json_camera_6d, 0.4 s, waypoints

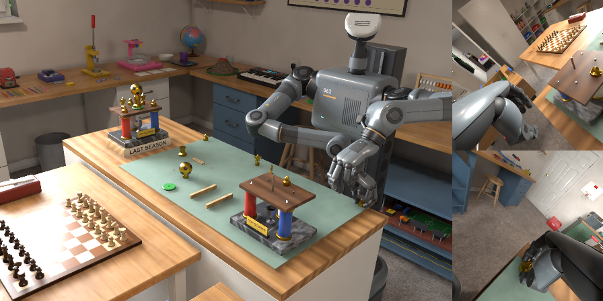R 489 184 1507, 0 92 39, 84 21 -50, 17, tips 16 29 123, 25 63 125, 6 61 124, -13 40 64. L 325 94 1157, -2 91 41, 89 -17 43, 35, tips 17 -21 123, 26 -72 124, 6 -72 124, -13 -40 66. Base. Camera 799, 2 -91 -40
{"right": {"position": [0.489, 0.184, 1.507], "rotation": [0.539, -0.324, 0.777, 0.842, 0.211, -0.496], "gripper": 0.017, "thumb": [0.016, 0.029, 0.123], "index": [0.025, 0.063, 0.125], "middle": [0.006, 0.061, 0.124], "ring": [-0.013, 0.040, 0.064]}, "left": {"position": [0.325, 0.094, 1.157], "rotation": [-0.465, -0.370, 0.804, 0.885, -0.170, 0.434], "gripper": 0.035, "thumb": [0.017, -0.021, 0.123], "index": [0.026, -0.072, 0.124], "middle": [0.006, -0.072, 0.124], "ring": [-0.013, -0.040, 0.066]}, "base": [0.000, 0.000, 0.000]}

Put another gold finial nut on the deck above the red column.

{"right": {"position": [0.450, 0.151, 1.481], "rotation": [0.532, -0.333, 0.779, 0.847, 0.206, -0.491], "gripper": 0.002, "thumb": [0.020, 0.054, 0.114], "index": [0.024, 0.049, 0.120], "middle": [0.006, 0.051, 0.119], "ring": [-0.013, 0.040, 0.059]}, "left": {"position": [0.324, 0.094, 1.157], "rotation": [-0.463, -0.370, 0.806, 0.886, -0.167, 0.432], "gripper": 0.035, "thumb": [0.018, -0.021, 0.123], "index": [0.026, -0.072, 0.125], "middle": [0.006, -0.073, 0.124], "ring": [-0.013, -0.041, 0.065]}, "base": [0.000, 0.000, 0.001]}
